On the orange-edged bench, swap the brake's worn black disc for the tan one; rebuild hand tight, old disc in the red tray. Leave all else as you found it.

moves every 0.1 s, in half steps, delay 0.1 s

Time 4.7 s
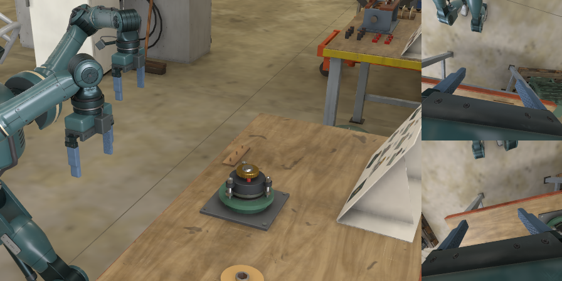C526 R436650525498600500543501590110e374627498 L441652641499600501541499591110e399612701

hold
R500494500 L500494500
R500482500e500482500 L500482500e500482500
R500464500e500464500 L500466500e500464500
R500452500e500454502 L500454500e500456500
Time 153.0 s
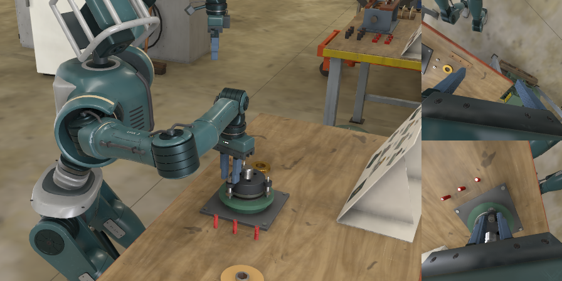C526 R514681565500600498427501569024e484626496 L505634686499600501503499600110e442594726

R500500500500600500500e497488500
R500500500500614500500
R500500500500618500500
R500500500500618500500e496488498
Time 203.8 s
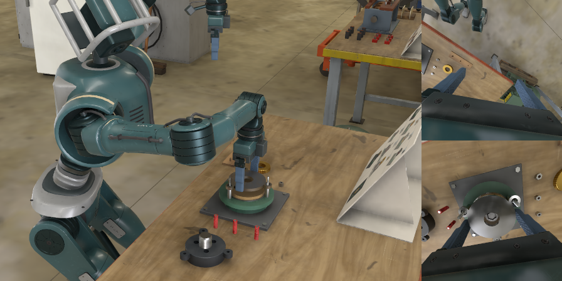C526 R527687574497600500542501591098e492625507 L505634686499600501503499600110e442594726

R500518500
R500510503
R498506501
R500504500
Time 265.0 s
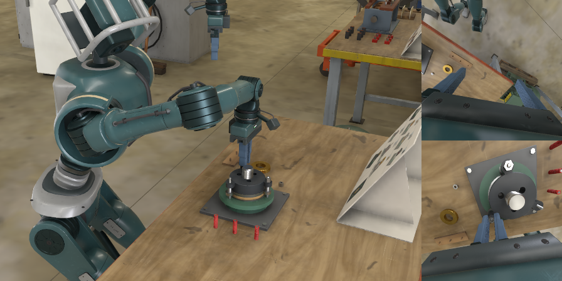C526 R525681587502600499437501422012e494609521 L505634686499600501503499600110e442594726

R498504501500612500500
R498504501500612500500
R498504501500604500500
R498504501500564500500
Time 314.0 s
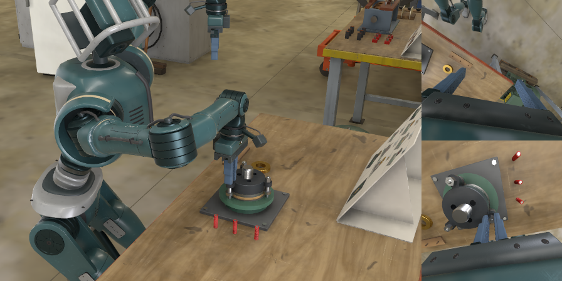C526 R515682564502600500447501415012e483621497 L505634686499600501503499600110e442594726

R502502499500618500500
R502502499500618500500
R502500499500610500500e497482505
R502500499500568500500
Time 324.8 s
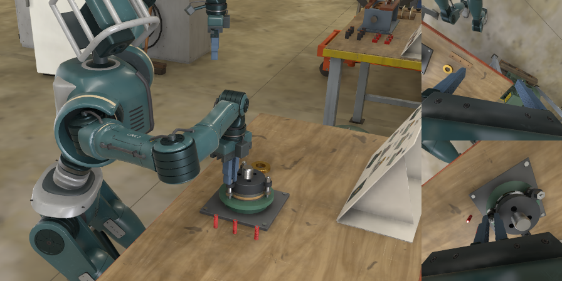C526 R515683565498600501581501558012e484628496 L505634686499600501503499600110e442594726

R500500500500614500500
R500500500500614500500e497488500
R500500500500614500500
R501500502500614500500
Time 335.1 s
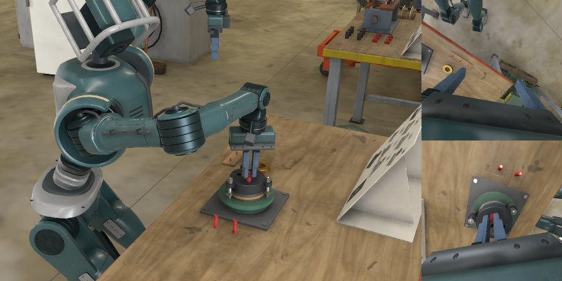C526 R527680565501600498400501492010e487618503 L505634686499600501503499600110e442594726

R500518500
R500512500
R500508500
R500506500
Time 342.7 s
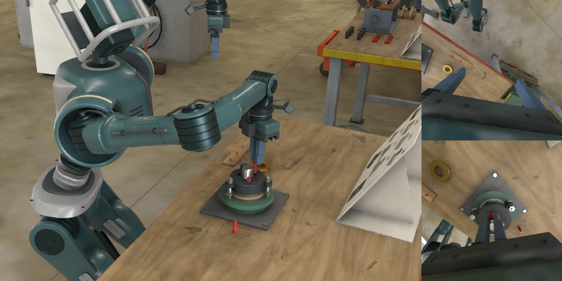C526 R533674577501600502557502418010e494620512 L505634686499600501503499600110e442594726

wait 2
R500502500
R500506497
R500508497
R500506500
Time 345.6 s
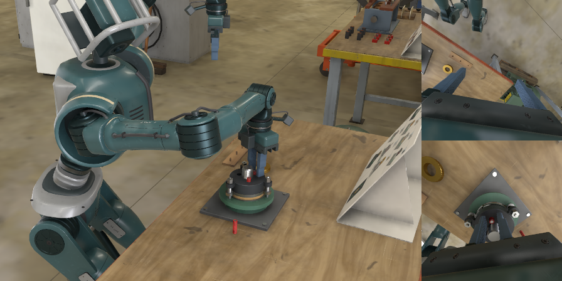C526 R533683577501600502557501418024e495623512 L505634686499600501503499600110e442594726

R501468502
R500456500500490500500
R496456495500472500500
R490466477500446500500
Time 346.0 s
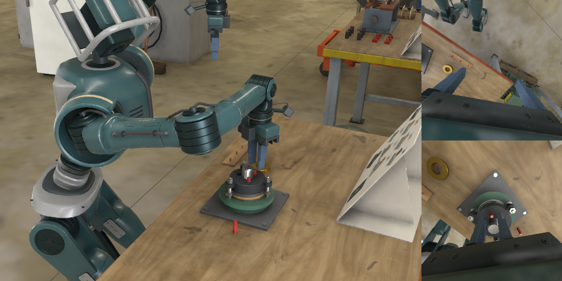C526 R532674576501600502565501424024e494620512 L505634686499600501503499600110e442594726

R479486449500420500500
R471506427501406502500e457518434
R464522411500406500500e445524426
R463534407500410500500e438534424
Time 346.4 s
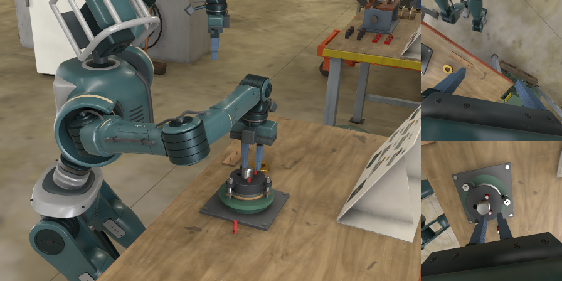C526 R527675562500600503598501479024e485624498 L505634686499600501503499600110e442594726

R463544410498414501500e436540431
R467548420498416501500e440536444
R470548436498420501500e445528455
R479544455500428500500
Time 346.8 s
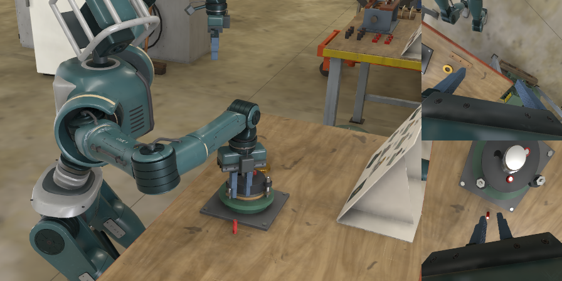C526 R519685544498600502591501541024e472632486 L505634686499600501503499600110e442594726

R487534474500440500500
R494526487498458501500
R498520494498476501500
R499514498500488500500
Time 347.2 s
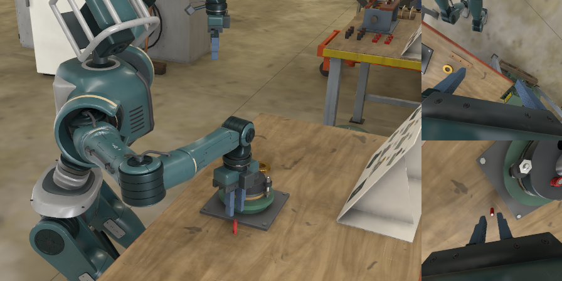C526 R517691541498600501573501568024e468635483 L505634686499600501503499600110e442594726

R500508500
hold
hold
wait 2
R501514502
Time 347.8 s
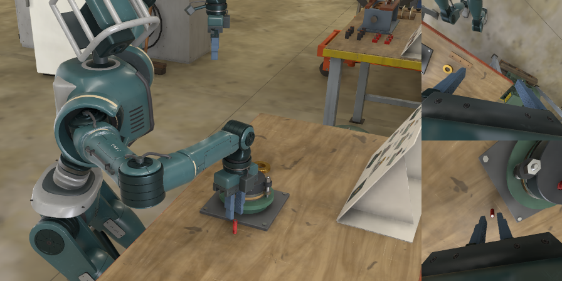C526 R517692541498600501571501570024e468635483 L505634686499600501503499600110e442594726

R501528502
R501528502
R501518502
R501508502
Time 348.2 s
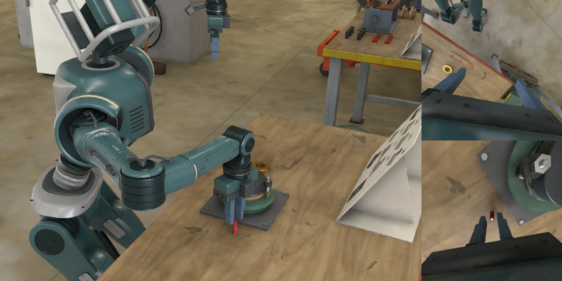C526 R517697541498600501571501570024e469637483 L505634686499600501503499600110e442594726

hold
hold
R500500500500500500476
hold
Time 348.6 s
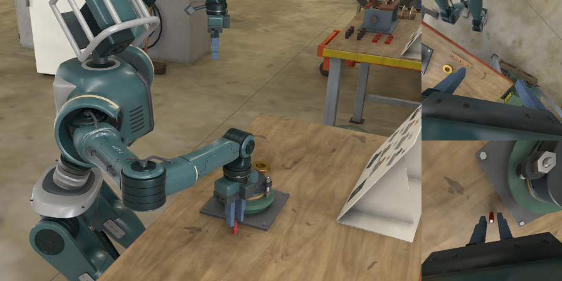C526 R518698541498600501571501570022e469637483 L505634686499600501503499600110e442594726

hold
hold
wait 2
R500498500
R500486500
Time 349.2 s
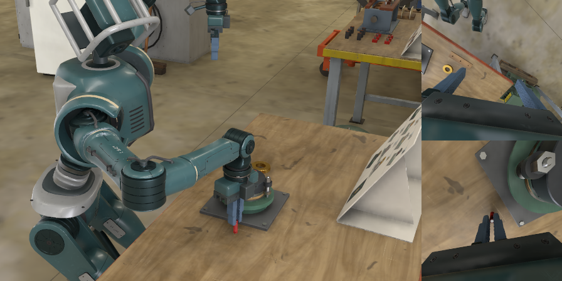C526 R518698541498600501571501570010e469637483 L505634686499600501503499600110e442594726

R500472500
R500472500
R502480499
R503490500
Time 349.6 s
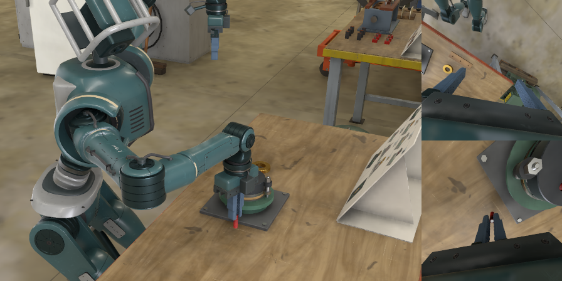C526 R517693541498600501571501570010e469636483 L505634686499600501503499600110e442594726

hold
hold
hold
R501480510500494500500
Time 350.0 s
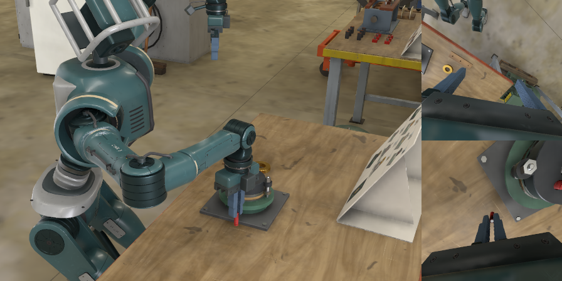C526 R518692541498600501571501570010e469636483 L505634686499600501503499600110e442594726

R503456524500486500500
R503440546500484500500
R503432564500484500500e543458537
R503428580500482500500e552456547
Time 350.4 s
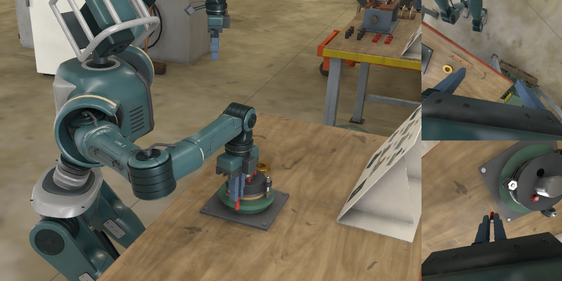C526 R518682548498600501564501577010e473632486 L505634686499600501503499600110e442594726

R501428589500482500500e557456559
R503438591500482500500
R503454585500482500500
R503484567500480500500
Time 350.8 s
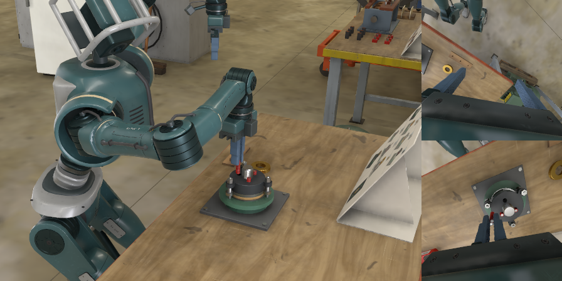C526 R519667568498600500553501585010e485623499 L505634686499600501503499600110e442594726

R504510544500480500500
R506528522
R504536507
R501532502
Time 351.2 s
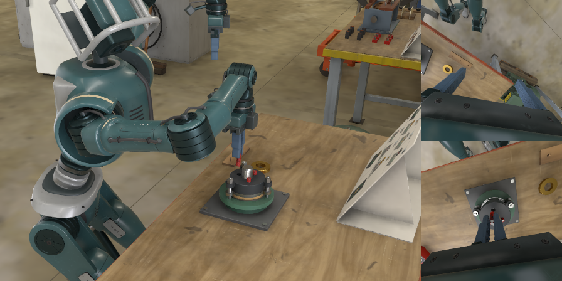C526 R520670576498600499543502590010e491622507 L505634686499600501503499600110e442594726

R502522499
R502512499
hold
R500500500500498500500
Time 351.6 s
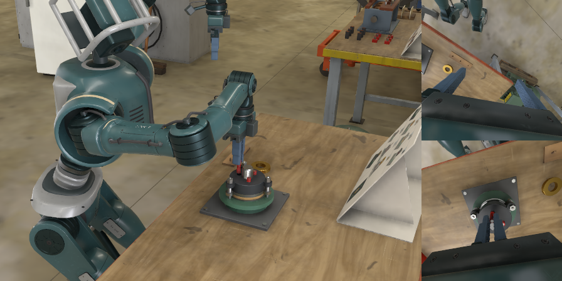C526 R520674576498600499544502590010e492625506 L505634686499600501503499600110e442594726

hold
hold
R500504500
R501508502
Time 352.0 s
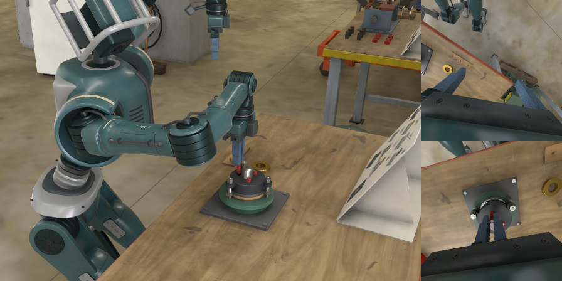C526 R520674576498600499543502590010e492625506 L505634686499600501503499600110e442594726

R501508502
hold
R501504502
R500506503
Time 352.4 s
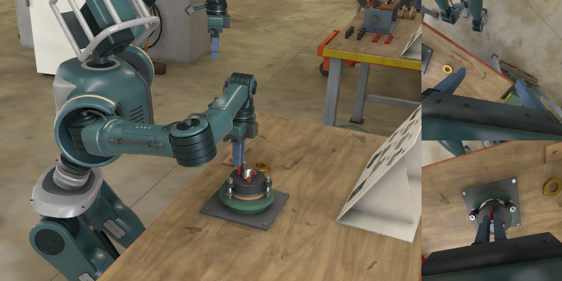C526 R520676576498600499543502590010e492625507 L505634686499600501503499600110e442594726

R500506500
R502506499
hold
hold
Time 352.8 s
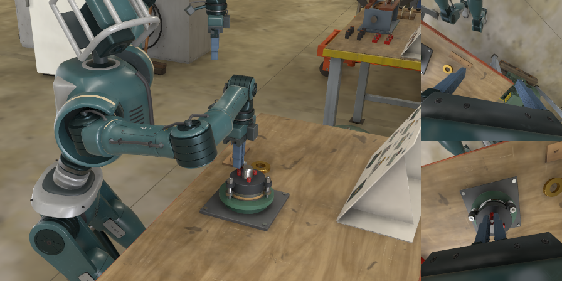C526 R520677576498600499543502590010e492626507 L505634686499600501503499600110e442594726

hold
R500512500
R499522498
R499524498e498504494
R500520500
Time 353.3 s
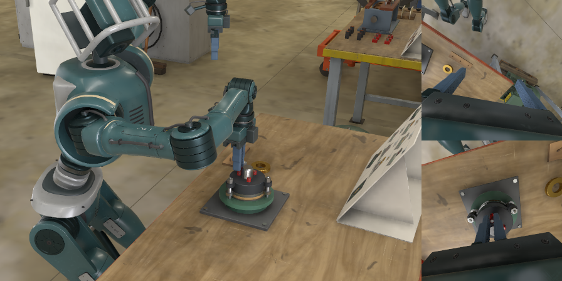C526 R520680576498600499543502590010e492627506 L505634686499600501503499600110e442594726

R501514502
R501510502
R503506500
hold
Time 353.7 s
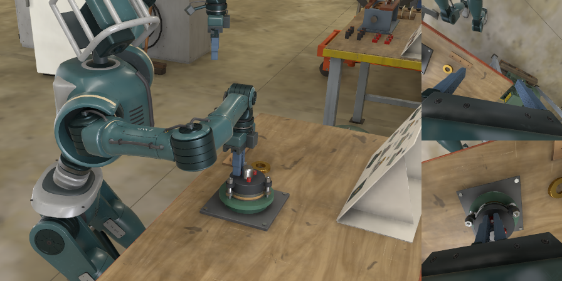C526 R520682576498600499543502590010e493628506 L505634686499600501503499600110e442594726

hold
hold
R500504500500500500514
hold
hold
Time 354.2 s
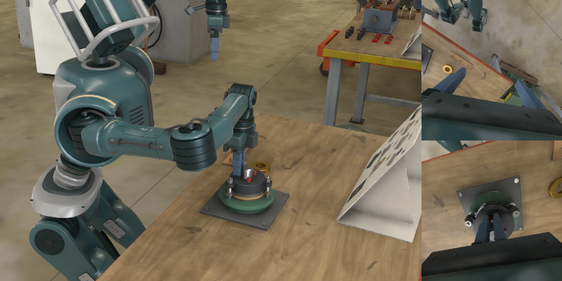C526 R521683576498600499543502590014e493628506 L505634686499600501503499600110e442594726

hold
hold
hold
R500488500
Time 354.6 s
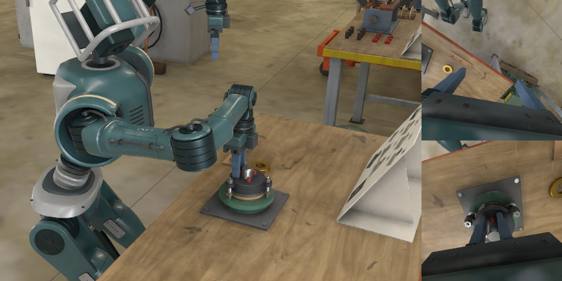C526 R521683576498600499543502590024e493628506 L505634686499600501503499600110e442594726

R500466500
R504456510500496500500
R513460526500486500500
R524478551500480500500
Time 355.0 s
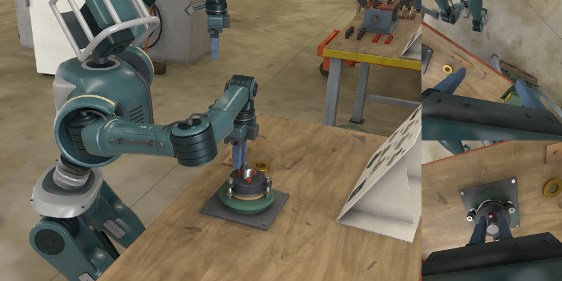C526 R522675579498600499538501592024e494625509 L505634686499600501503499600110e442594726

R532502576500478500500
R540524590500480500500
R544536595500482500500
R542542596502482499500e532516594
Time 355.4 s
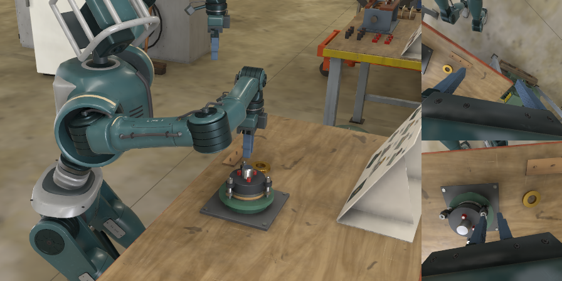C526 R529677595497600499526502597024e501625522 L505634686499600501503499600110e442594726

R541546595502482499500
R537550587502482499500
R532554579502484499500
R527552561502484499500
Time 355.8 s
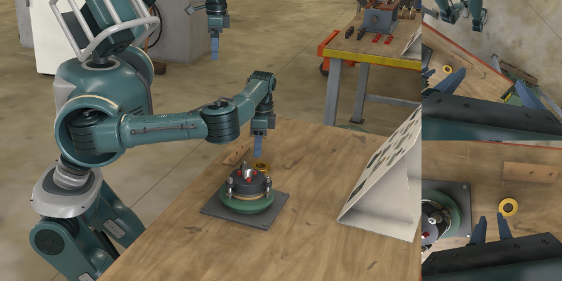C526 R537688615497600499512501599024e507630543 L505634686499600501503499600110e442594726

R521546545502484499500
R514538528500488497500
R506528513500492497500
R504518505502494499500
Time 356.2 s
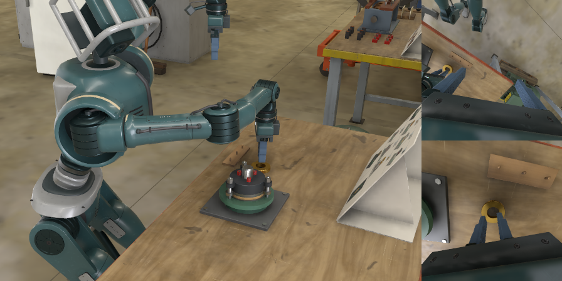C526 R541698624498600499501501600024e508637556 L505634686499600501503499600110e442594726

R503508500500498500500
hold
hold
hold
hold
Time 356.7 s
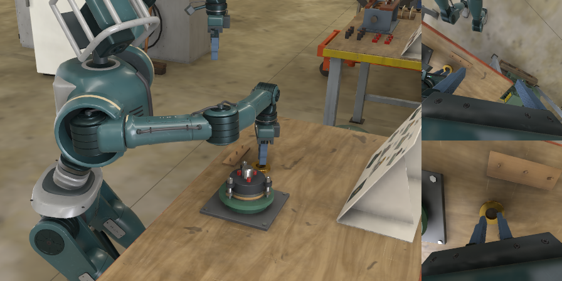C526 R541699624498600499500501600024e508638557 L505634686499600501503499600110e442594726

R500500500500500500540
R500500500500500500540
R500500500500500500540
R500500500500500500540
R500500500500500500540
R500500500500500500538
hold
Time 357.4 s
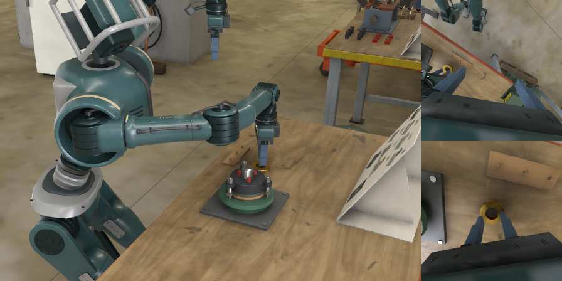C526 R541699624498600499500501600045e508638557 L505634686499600501503499600110e442594726

hold
hold
hold
R497508500
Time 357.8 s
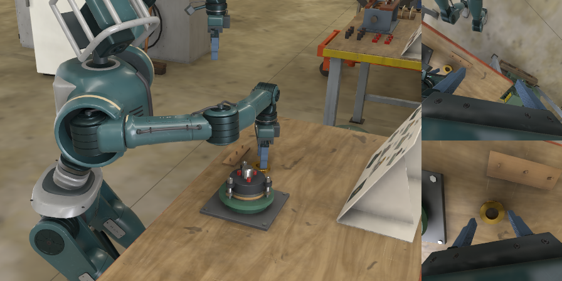C526 R541699624498600499500501600070e508638557 L505634686499600501503499600110e442594726

R496522501
R497530500
R498524501
R498516501
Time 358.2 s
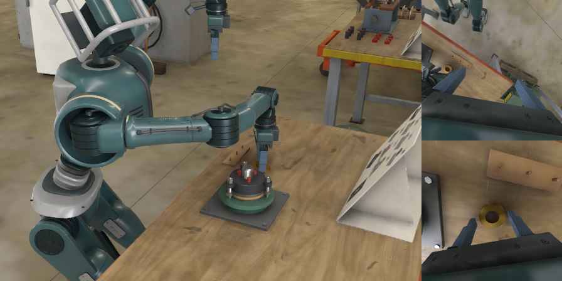C526 R541703624498600499500501600070e508640557 L505634686499600501503499600110e442594726

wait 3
R500500500500500500460
R500500500500500500460
R500500500500500500460
hold
hold
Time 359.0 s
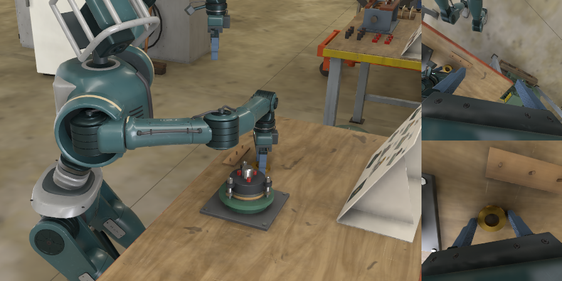C526 R540705624498600499500501600070e508641557 L505634686499600501503499600110e442594726

hold
R500500500500500500460
R500500500500500500490
R502492499500500500490
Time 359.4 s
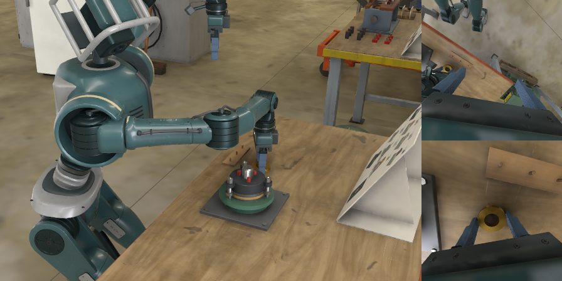C526 R540705624498600499500501600060e508641557 L505634686499600501503499600110e442594726

R502478499500500500490
R502470499
R500474500
R501482502
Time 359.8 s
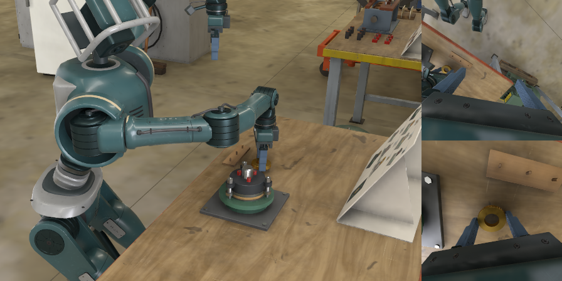C526 R541700624498600499500501600060e508638556 L505634686499600501503499600110e442594726

hold
hold
hold
R496482490500486500500
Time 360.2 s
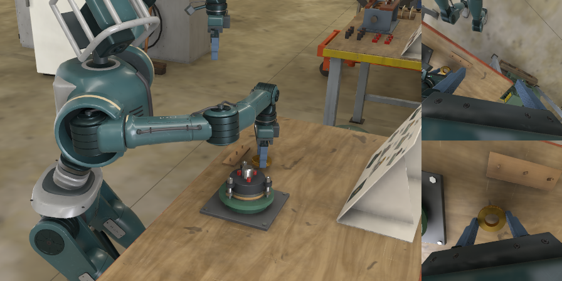C526 R541699624498600499500501600060e508638557 L505634686499600501503499600110e442594726

R493462477500472500500
R489448457500468500500
R483444438501466502500
R479444422501464502500
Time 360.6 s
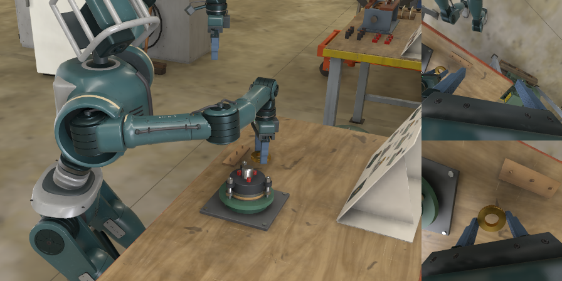C526 R539690617499600499480501598060e507633546 L505634686499600501503499600110e442594726

R476444415500464500500
R473446409498466501500
R473448406498466501500
R476454404498466501500
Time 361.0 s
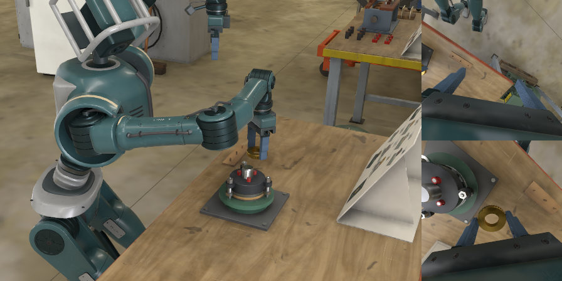C526 R533679598499600499455501589060e503628526 L505634686499600501503499600110e442594726

R479460407500468500500e463484418
R478474421498468501500e465488433
R479486436498468501500
R483500454498468501500
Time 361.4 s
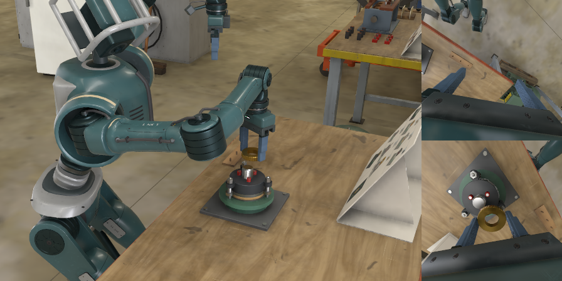C526 R528672579499600498434501575060e495626511 L505634686499600501503499600110e442594726

R489510467500470500500
R495514483500480500500
R500514494500492500500
R500510500
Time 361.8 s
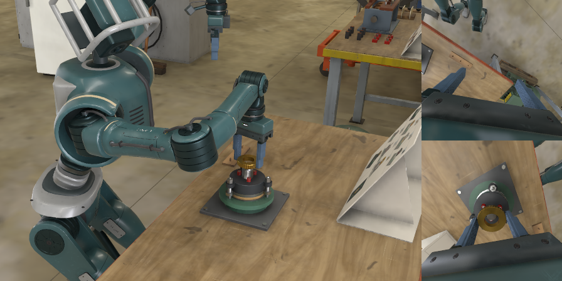C526 R526674573500600498421501562060e493628506 L505634686499600501503499600110e442594726

hold
R500498500
hold
hold
hold
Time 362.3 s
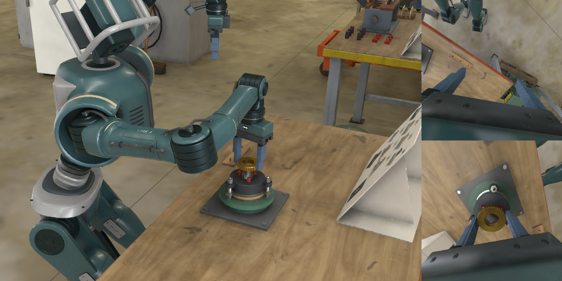C526 R526675573500600498421501562060e493629506 L505634686499600501503499600110e442594726

R500502500500492500500
R502504499500488500500
R502504499500492500500
R500504500
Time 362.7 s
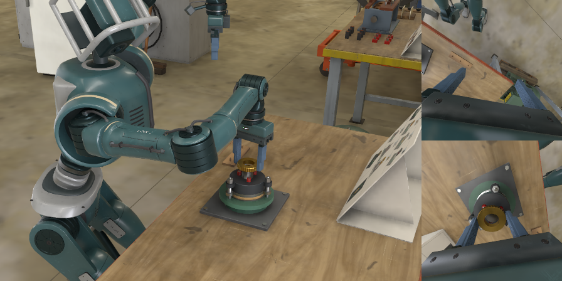C526 R527675573500600498418501557060e493629506 L505634686499600501503499600110e442594726

R498504501
R498504501
R498504501
R500504500
